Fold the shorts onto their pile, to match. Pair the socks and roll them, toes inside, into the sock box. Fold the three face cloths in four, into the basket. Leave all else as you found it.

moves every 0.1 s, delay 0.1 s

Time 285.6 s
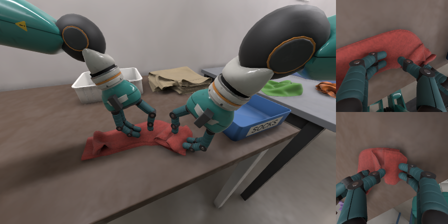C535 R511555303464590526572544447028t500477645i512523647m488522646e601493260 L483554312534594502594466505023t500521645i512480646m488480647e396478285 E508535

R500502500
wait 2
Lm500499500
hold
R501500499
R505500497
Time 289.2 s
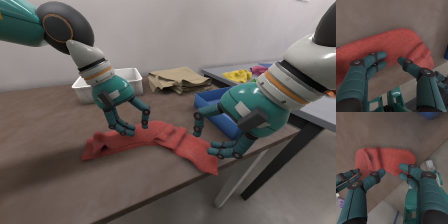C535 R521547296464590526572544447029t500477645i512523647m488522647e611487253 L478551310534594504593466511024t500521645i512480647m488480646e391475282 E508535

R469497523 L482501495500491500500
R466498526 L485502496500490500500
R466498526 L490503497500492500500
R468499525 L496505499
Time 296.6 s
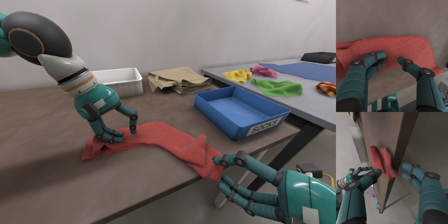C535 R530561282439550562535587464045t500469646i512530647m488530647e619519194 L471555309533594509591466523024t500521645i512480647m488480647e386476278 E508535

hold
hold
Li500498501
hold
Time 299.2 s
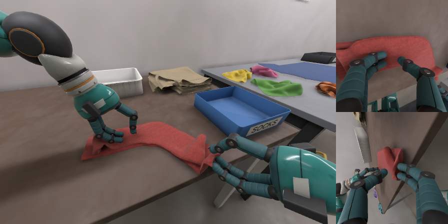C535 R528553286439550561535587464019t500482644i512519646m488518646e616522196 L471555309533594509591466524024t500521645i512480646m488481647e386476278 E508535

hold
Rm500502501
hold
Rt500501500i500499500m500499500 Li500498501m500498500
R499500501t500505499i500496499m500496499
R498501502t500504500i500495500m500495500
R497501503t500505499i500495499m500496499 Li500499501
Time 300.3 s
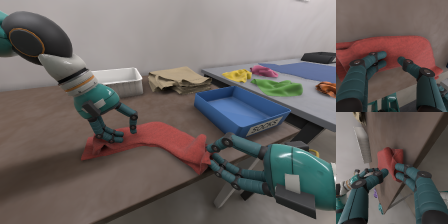C535 R527554287439550562535587464011t500485645i512513647m488514647e615523197 L471555309533594509591466524024t500521645i512480647m488480647e386476278 E508535

R501502499t500504500i500495500m500495500
R501503499t500505500i500495500m500495500
R501503499499500498500t500505500i500495500m500495500
R500500500494499493500t500504500i500495500m500495500
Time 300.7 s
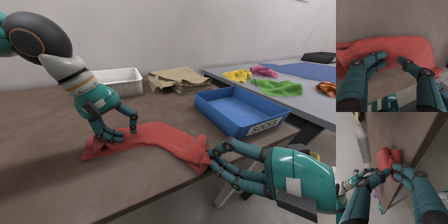C535 R527555286440551561536586464001t500490645i512508647m488508647e615523197 L471555309533594509591466524024t500521645i512480647m488480647e386476278 E508535

R498498502489499489500t500505500i500495500m500495500
R498497502487500487500t500505500i500495500m500495500
R498497502487500486500t500505500i500495500m500495500
R498496503487499486500t500505500m500495500
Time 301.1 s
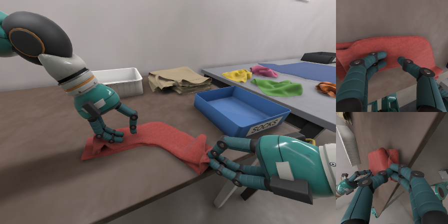C535 R527554287450571550550571450000t500494646i512504647m488504647e614522210 L471555309533594509591466524024t500521645i512480647m488480647e386476278 E508535

R497497503487499487500t500509495i500492496m500492496e492491546
R497497503487499487500t500518490i500484492m500486492
R497496504487499487500t500524485i500479489m500480489
R497496504487499486500m500482490 Li500498500
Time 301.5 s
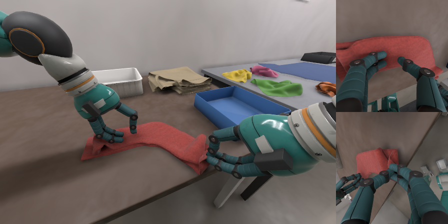C535 R526553288465587535562549440000t500498645i512501647m488500646e609518229 L471555309533594509591466524024t500521645i512480647m488480647e386476278 E508535

R497497504487499486500 Lm500498501
R496498504487500487500
R496498504487500487500
R496498504487499487500 Li500498501
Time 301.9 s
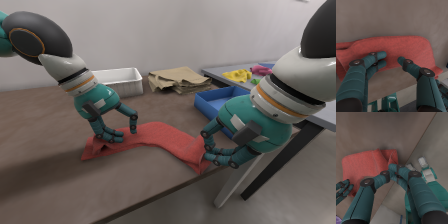C535 R525552289483597516570524433000t500499644i512500647m488500646e600514246 L471555309533594509591466524024t500521645i512480646m488480647e386476278 E508535

R496499504487499487500e476483533
R495500504488499486500e477477534
R495501504488499486500e476474533
R495501505488499486500e473475529
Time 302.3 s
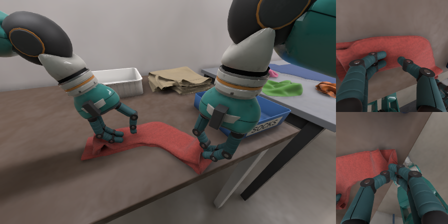C535 R524552290503600498573496432000t500499644i512500647m488500646e590505260 L471555309533594509591466524024t500521645i512480647m488480647e386476278 E508535

R495501505488499486500e471476526
R494502505488499487500e469477524 L500501500
R494503505488499487500e466479521 Lm500499500
R494503506488499486500e463481518
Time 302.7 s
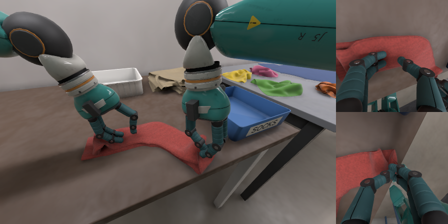C535 R522552292523595480571469436000t500499644i512500647m488500646e576495271 L471555309533594509591466524024t500521645i512480647m488480647e386476278 E508535

R494503506488499486500e460482515
R494503505488499487500e458485511 Li500499500
R494502504488498487500e456487507
R495503504488498486500e452490503
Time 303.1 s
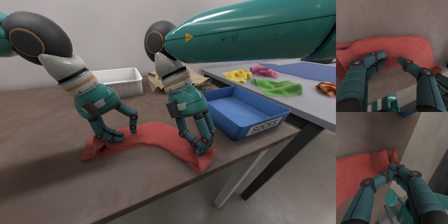C535 R520553293542583463563444446000t500499644i512500647m488499646e558489276 L471555309533594509591466523024t500521645i512480646m488480647e386476278 E508535

R496504503489499486500e450494499
R498504502489499486500e446494494 Li500498501
R499502502490499488500e446495489
hold
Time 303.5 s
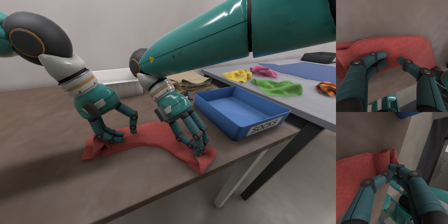C535 R520554294557566451550424458000t500499644i512500647m488499646e535486274 L471555309533594509591466523024t500521645i512480647m488480646e386476278 E508535

R499499502499500498500
hold
hold
hold
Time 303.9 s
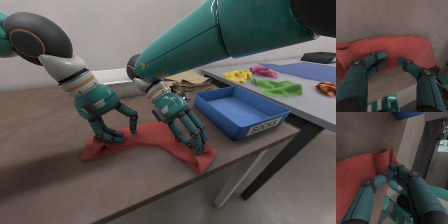C535 R519553294559564450549423459000t500499644i512500647m488499646e532487273 L471555309533594509591466524024t500521645i512480647m488480646e386476278 E508535

R500500501502500503500t500520488i500483490m500484491
R499499501504499505500t500511493i500491494m500492495e518485510
R499498501505499506500t500496498i500504498m500506499
R498498501505500506500t500495501i500505500m500506501e517483508
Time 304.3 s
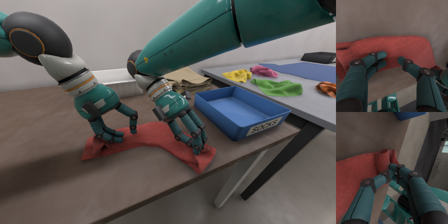C535 R519553295555570454554428456000t500498644i512502646m488501646e538482276 L471555309533594509591466523024t500521645i512480647m488480646e386476278 E508535

R498498502505500506500t500487501i500512500m500513501
R498498501505500507500t500492502i500507501m500508501
R498497501507499509500t500487502i500512501m500513501
R499496502509499512500t500496500i500504500m500505500
